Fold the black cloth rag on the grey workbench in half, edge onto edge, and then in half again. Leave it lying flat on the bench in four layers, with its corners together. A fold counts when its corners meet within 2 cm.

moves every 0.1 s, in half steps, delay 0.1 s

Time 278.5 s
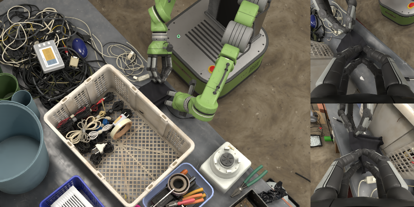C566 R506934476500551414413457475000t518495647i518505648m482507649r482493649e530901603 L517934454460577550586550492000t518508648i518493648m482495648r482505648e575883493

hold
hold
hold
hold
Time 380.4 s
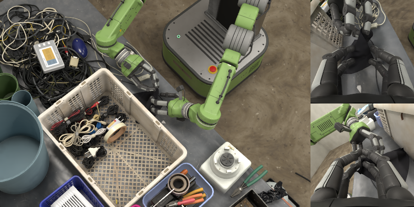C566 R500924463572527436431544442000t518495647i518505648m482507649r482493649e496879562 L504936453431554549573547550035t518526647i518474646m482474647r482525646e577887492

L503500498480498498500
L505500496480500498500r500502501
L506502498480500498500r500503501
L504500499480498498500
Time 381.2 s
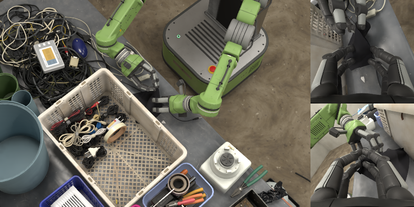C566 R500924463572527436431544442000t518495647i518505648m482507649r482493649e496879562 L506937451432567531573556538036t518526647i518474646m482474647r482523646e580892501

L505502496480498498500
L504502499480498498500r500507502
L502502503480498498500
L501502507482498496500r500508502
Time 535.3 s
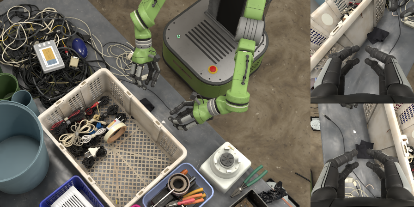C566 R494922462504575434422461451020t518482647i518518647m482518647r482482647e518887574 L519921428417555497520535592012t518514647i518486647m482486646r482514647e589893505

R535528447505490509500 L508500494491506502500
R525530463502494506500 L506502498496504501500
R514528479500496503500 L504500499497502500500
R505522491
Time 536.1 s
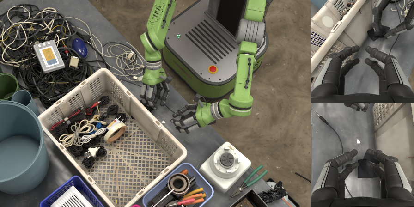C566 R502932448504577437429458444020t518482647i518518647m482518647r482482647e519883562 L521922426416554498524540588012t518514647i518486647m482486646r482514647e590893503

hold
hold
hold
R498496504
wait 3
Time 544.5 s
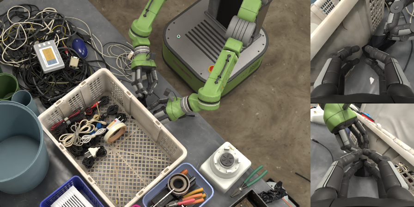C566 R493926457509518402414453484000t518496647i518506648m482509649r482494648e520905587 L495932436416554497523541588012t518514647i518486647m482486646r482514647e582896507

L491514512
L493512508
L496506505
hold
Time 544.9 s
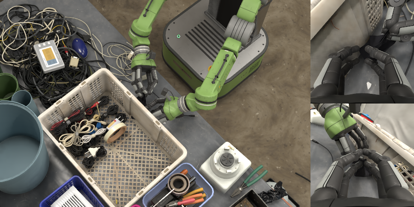C566 R493925457509517402413453484000t518496647i518506648m482509649r482494648e520905587 L493935438416554497523541588012t518514647i518486647m482486646r482514647e581897508

hold
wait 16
L500500503
L500504503
L501508502
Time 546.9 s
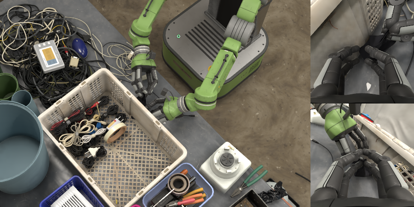C566 R493926457509517402413453484000t518496647i518506648m482509649r482494648e520905587 L493935438416554497523541588012t518514647i518486647m482486646r482514647e581897508

L501508502
L501506502
L500504503
hold
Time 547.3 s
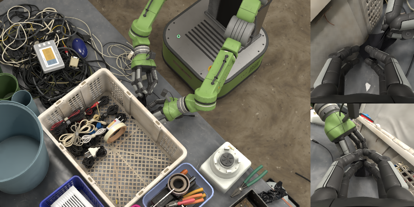C566 R493926457509517402413453484000t518496647i518506648m482509649r482494648e520905587 L493937438416554497523541588012t518514647i518486647m482486646r482514647e581898508

L500502503500502500500
L501502504r500501500
L500502510
L501502514
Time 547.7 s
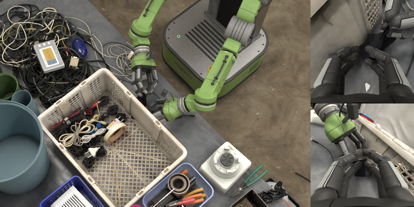C566 R493925457509517402413453484000t518496647i518506648m482509649r482494648e520905587 L493937438416554498524541588012t518514647i518486647m482486646r482512646e581898508

L502500516r500503501
L502500516r500504502
L499500516r500505502
L499500516r500505502
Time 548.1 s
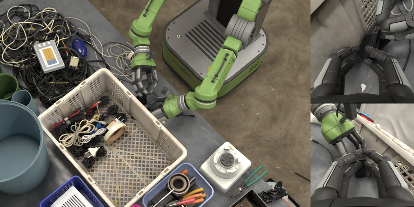C566 R493925457509517402413453484000t518496647i518506648m482509649r482494648e520905587 L493938441416554498524541588012t518514647i518486647m482486646r482511646e582899510

L501502514r500506502
L501502514
L501502514r500507502
L501500512
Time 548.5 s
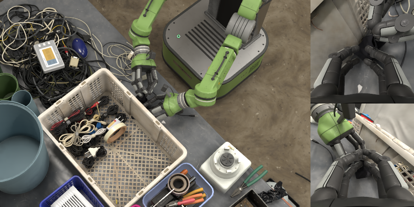C566 R493925457509517402413453484000t518496647i518506648m482509649r482494648e520905587 L493938443416553498524541588012t518514647i518486647m482486646r482511646e583899512

Lr500508502
L501502504
Lr500508502
hold
Lr500508503
hold
Lr500508503
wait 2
L502502503
Lr500508503
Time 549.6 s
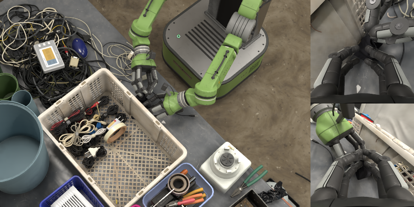C566 R493925457509517402413453484000t518496647i518506648m482509649r482494648e520905587 L493937444415553498524541588012t518514647i518486647m482486646r482513646e583900513

hold
L500502503r500508502
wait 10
Lr500507502
hold
hold
hold
Lr500506501
hold
hold
L502500503
L502502503
Lr500506502
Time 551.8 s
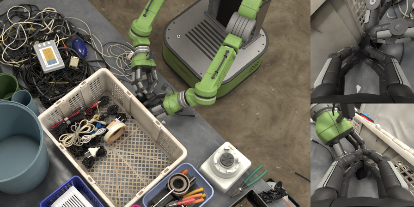C566 R493926457509517402413453484000t518496647i518506648m482509649r482494648e520905587 L493937444416553498524541588012t518514647i518486647m482486646r482515646e583900513

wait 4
Lr500505502
hold
hold
hold
Lr500505502
hold
hold
Lr500505502
hold
hold
hold
L500500503
L500502503
hold
L501500502
Lr500504501
L501502502
hold
hold
L501500502
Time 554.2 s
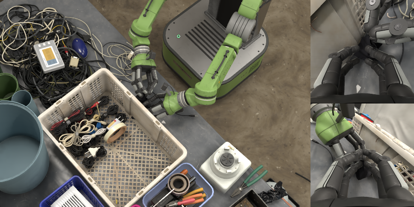C566 R493925457509517402413453484000t518496647i518506648m482509649r482494648e520905587 L493937444416553498524541588012t518514647i518486647m482486646r482514647e583900513

hold
R501498502500502503500 L501498502
R500496503498504507500 L504494499
R500494503497508512500 L508488494
R501494502498510517500 L514482489
R504494502498512520500 L516482485r500499500
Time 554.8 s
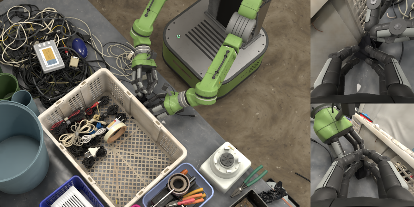C566 R492925457505517402415449487000t518496647i518506648m482509649r482494648e521906588 L494937444416554498524541588012t518514647i518486647m482486646r482517648e583899513

R503496500497514522500 L521484484r500497499
R503498500497514525500 L521486481
R503498500498514527500 L522488483r500497499
R503498500498512527500 L524486482
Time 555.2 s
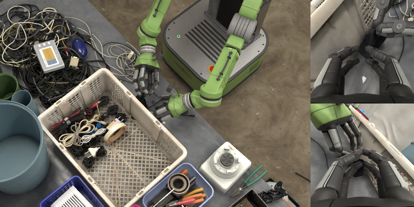C566 R493925457494515401423436495000t518496647i518506648m482510649r482494648e524906590 L498933440416553498524541588012t518514647i518486647m482486646r482516647e584898511

R504500499498512527500 L531480481
R506502498498512527500 L535476480
R505500496498510527500 L540476479
R505502496500508526500 L538474481
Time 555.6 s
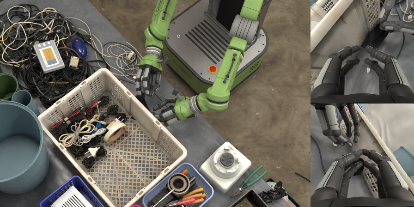C566 R493925456482512402437422502000t518496647i518506648m482510649r482494648e526906590 L504930436416553498524541588012t518514647i518486647m482486646r482514647e585897509

R503502498500508523500 L535478483
R503502500498506517500 L526482488
R501500502499504508500 L514490495
hold
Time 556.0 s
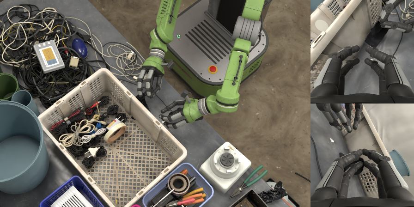C566 R494926455476509403450413505000t518496647i518506648m482510649r482495648e527904589 L511926432415553498524541588012t518514647i518486647m482486646r482514647e587895507

hold
hold
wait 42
R505500496501500504500
R507502489503502508500
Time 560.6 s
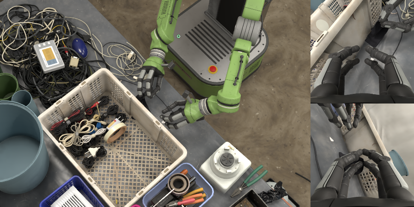C566 R493926455475508404451413505000t518496647i518506648m482510649r482495648e527903589 L512926431416554498524541588012t518514647i518486647m482486646r482514647e587895506

R511502484506502508500
R513504485507502509500
R513506485509500511500
R513508485510500513500
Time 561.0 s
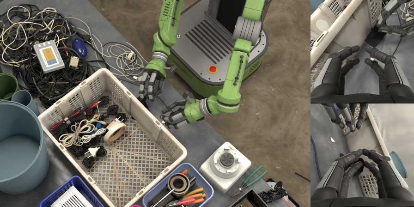C566 R495927452473510404456410502000t518496647i518506648m482510649r482495648e527896584 L512926431416554498524541588012t518514647i518486647m482486646r482514647e587895506

R512508486509500511500
R511510489509502508500
R513510487509500508500
R513510487512500509500
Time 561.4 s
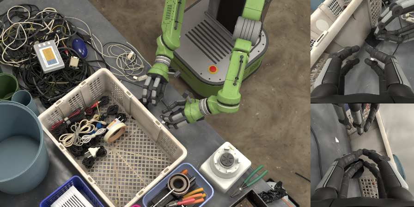C566 R498929449472514405463407497000t518496647i518506648m482510649r482495648e527890578 L512926431416554498524541588012t518514647i518486647m482486646r482514647e587895506

R508510491511500507500
R507506492508500507500e500484480
Re500496490
hold
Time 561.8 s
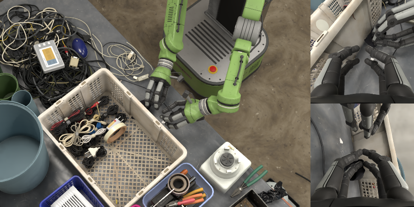C566 R500932446471519406469406490000t518496647i518506648m482510649r482495648e528885573 L512926431416554498524541588012t518514647i518486647m482486646r482514647e587895506

R500498503
hold
hold
hold
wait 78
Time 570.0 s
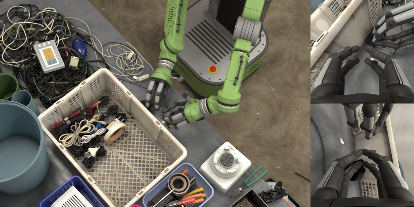C566 R500932446471520406469405490000t518496647i518506648m482510649r482495648e528884573 L512926431416554498524541588012t518514647i518486647m482486646r482514647e587895506

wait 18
R498494504499502496500
R495490509497506490500e500496503
R488486514494512479500e503496510
R486480518492516473500e503490513 Le499498498
R483478521491516469500e501484512 Le499502498
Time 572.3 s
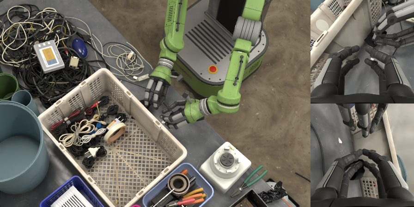C566 R499930447469520407462408493000t518496647i518506648m482510649r482495648e528884574 L512926431416554498524541588012t518514647i518486647m482486646r482514647e587895506

R483478521491516469500
R483480521491518469500e502490516
R483480521491518469500e502492516 Le499504498
R483484521491518469500e501494514 Le499504498
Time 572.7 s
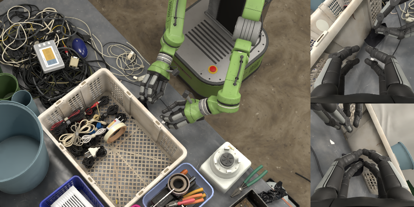C566 R495926451462522410442419504000t518496647i518506648m482510649r482495648e528880577 L512926431416554498524541588012t518514647i518486647m482486646r482514647e587895506

R482486519491518469500e500494510 Le499502498
R482492519491518469500e500498510
R483492518491518469500e500498510 Le499502498
R483494518491518469500e500498510 Le500492503
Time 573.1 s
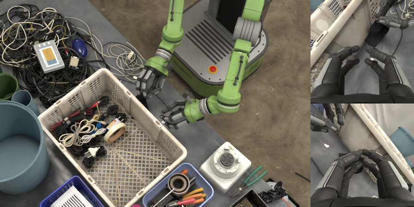C566 R491924455457526413427434517000t518496647i518506648m482510649r482495648e529879580 L512926431416554498524541588012t518514647i518486647m482486646r482514647e587896506

R483492518491518469500e499500508
R483492518490518467500e497502510
R482494519493518468500e497502510
R482496519491518469500e497502510
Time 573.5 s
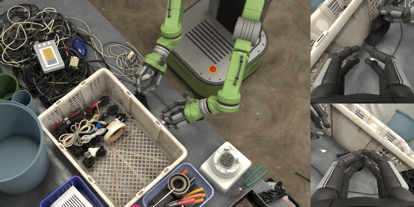C566 R488923458453530417417454531000t518496647i518506648m482510649r482495648e529879583 L512926431416554498524541588012t518514647i518486647m482486646r482514647e587896506

R482502519491516469500e497504510
R480506520491516469500e497510510 Le500496500
R479508522491518469500e496512511
R479508522491518469500e496514508 Le499498498
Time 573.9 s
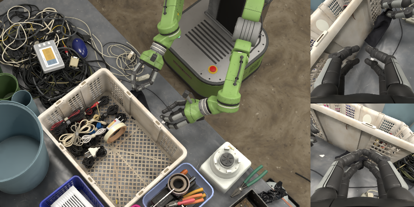C566 R484924462451536421413476543000t518496647i518506648m482510649r482495648e528881585 L512926431416554498524541588012t518514647i518486647m482486646r482514647e587896506

R482510522492516471500e496506508
R487504515494512476500e495500504
R490502510495508484500
R495502506498506491500 L501498502
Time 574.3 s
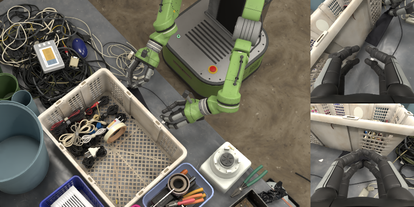C566 R480926466450542424416496554000t518496647i518506648m482509649r482495648e527882587 L512926431416554498524541588012t518514647i518486647m482486646r482514647e587895506

hold
hold
hold
hold
hold
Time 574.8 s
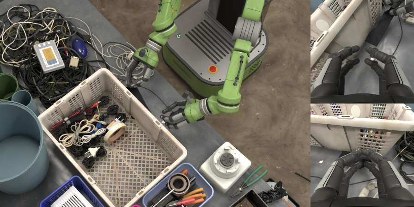C566 R479926466450544425417500556000t518496647i518506648m482509649r482495648e527882587 L512926431416554498524541588012t518514647i518486647m482486646r482514647e587896506

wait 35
R496498501
R491500502498504501500
R484500499498506501500
R482500496500508500500
R482504499500508500500
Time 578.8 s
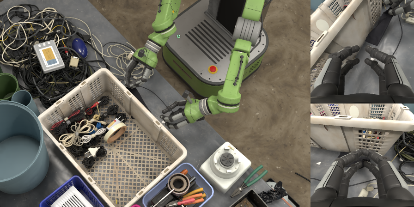C566 R478926466448543426418500558000t518496647i518506648m482509649r482495648e527883586 L512926431416554498524541588012t518514647i518486647m482486646r482514647e587896506

R488510504500506500500
R493514508
R497516510
R500518510
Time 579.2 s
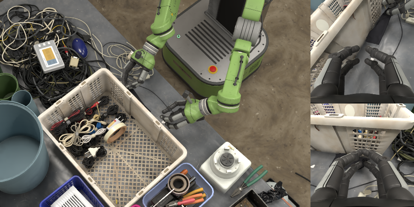C566 R475928466445543429421500561000t518496647i518506648m482510649r482495648e526884585 L512926431416554498524541588012t518514647i518486647m482486646r482514647e587896506

R501516512
R504516512
R504514512
R506512511
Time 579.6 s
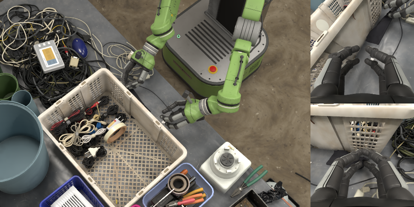C566 R475932468445543429421500561000t518496647i518506648m482510649r482495648e527886586 L512926431416554498524541588012t518514647i518486647m482486646r482514647e587896506

R506510511
R505510509
R503506508
R501502504
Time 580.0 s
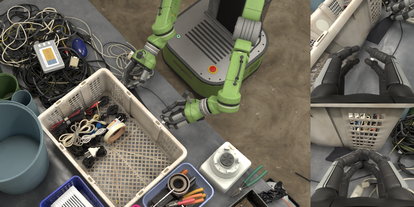C566 R476935470445543429421500561000t518496647i518506648m482510649r482495648e527887587 L512926431416554498524541588012t518514647i518486647m482486646r482514647e587896506

R500500503
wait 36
Rt500514493i500479489m500476488r500522489
Rt500506496i500488493m500485492r500512493
Rt500493498i500504497m500500496r500496497
Rt500485499i500513498m500510497r500486498
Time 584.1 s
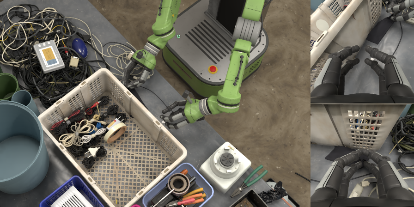C566 R476935470445543429421500561000t518495647i518506648m482510649r482495648e527887588 L512926431416554498524541588012t518514647i518486647m482486646r482514647e587896506

Ri500514500m500512498r500485499
Rr500486501
Rm500505501r500494501
Ri500502500r500499500
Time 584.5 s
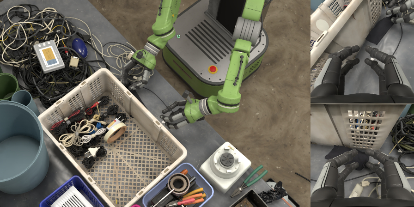C566 R476935470445543429421500561021t518481646i518518647m482519646r482481646e527887588 L512926431416554498524541588012t518514647i518486647m482486646r482514647e587896506

hold
Rr500501500
R501496504
hold
R504494505
R505488506
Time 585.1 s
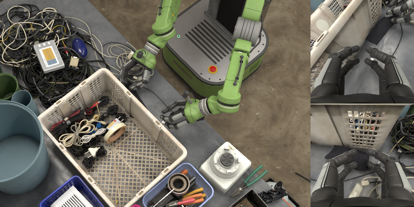C566 R476935470445543429421500561024t518480646i518520647m482520647r482480647e527887588 L512926431416554498524541588012t518514647i518486647m482486646r482514647e587896506

R506482511
R506474518
R508468524
R506460531
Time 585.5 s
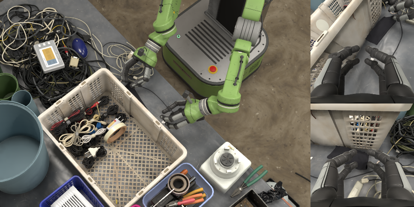C566 R477932472445543429421500561024t518480646i518520647m482520647r482480647e528886590 L512926431416554498524541588012t518514647i518486647m482486646r482514647e587896506

R503454536e508498539 Le499498498
R496454544500502500500e507510545 Le499496498
R491456547e508514547 Le499496498
R483462553
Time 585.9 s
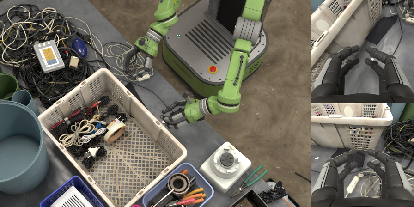C566 R478923479445543429421500561024t518480646i518520647m482520647r482480647e530885599 L512926431416553498524541588012t518514647i518486647m482486646r482514647e587895506

R479470554
R480478543
R486484528
R494492515
